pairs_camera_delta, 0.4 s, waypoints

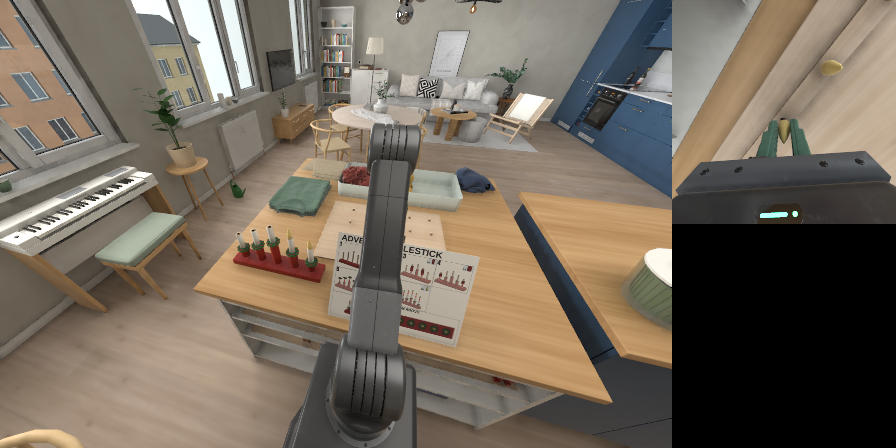R 219 115 952, 0 76 64, -48 -57 67, 17. Base. Head 15 40. Camera 755, 0 -76 -65

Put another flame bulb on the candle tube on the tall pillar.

position x=-106 y=-87 z=-85 rotation rx=-0.3 ry=-18.6 rz=-15.8 grip=-8 | head pan=-0.2 tilt=+0.0
